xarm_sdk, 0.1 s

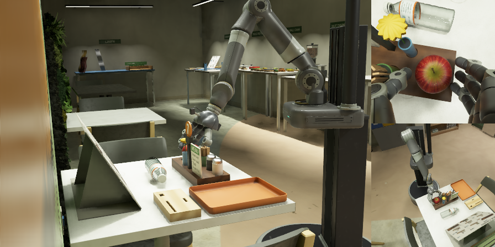R 575 189 806, 47 27 -84, 50 -87 0, 88, tips 0 -56 176, 30 51 178, 0 56 179, -30 50 178. Base. Camera 482 1779 1214, 7 -98 -18, -100 -7 -3
arm.set_servo_cartesian([574.6, 188.8, 805.5, 179.9, -33.1, 30.1])
arm.set_gripper_position(493)
arm.move_thumb(0.0, -55.6, 176.2)
arm.move_index(30.3, 51.0, 178.2)
arm.move_middle(0.0, 56.1, 178.7)
arm.move_ring(-30.3, 49.9, 178.5)
base.move(0.0, 0.0, 0.0)

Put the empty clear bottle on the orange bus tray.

arm.set_servo_cartesian([574.5, 188.8, 805.5, 179.9, -33.0, 30.1])
arm.set_gripper_position(500)
arm.move_thumb(0.0, -57.6, 176.1)
arm.move_index(30.3, 55.3, 178.0)
arm.move_middle(0.0, 55.3, 178.7)
arm.move_ring(-30.3, 54.9, 178.5)
base.move(-0.1, 0.0, 0.0)
